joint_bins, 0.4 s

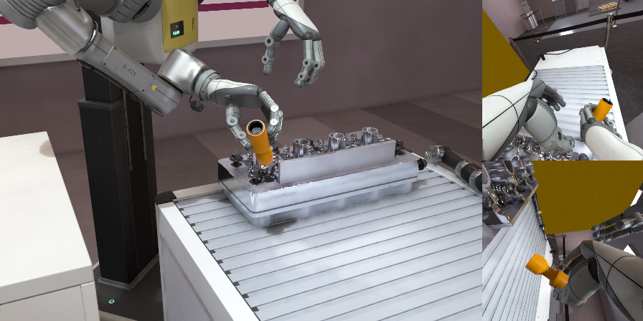R joints 46 98 -95 138 -30 -66 75, 511 -446 241, 51 -59 -62, 85 45 27, 29, tips 15 27 134, 25 72 135, 6 72 135, -11 72 131. L joints 104 0 -68 58 -105 72 -105, 531 -358 353, -23 -22 -95, -96 23 17, 62, tips 12 -12 134, 25 -90 135, 6 -90 135, -11 -91 131. Torso joints 741. Camera 820 -1368 612, -33 86 -39, 94 35 -1

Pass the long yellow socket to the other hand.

114 129 121 126 68 121 107 35 128 128 128 128 128 128 128 127 127 128 128 128 137 115 130 126 117 133 121 151 128 128 128 128 128 128 128 128 128 128 128 128 129
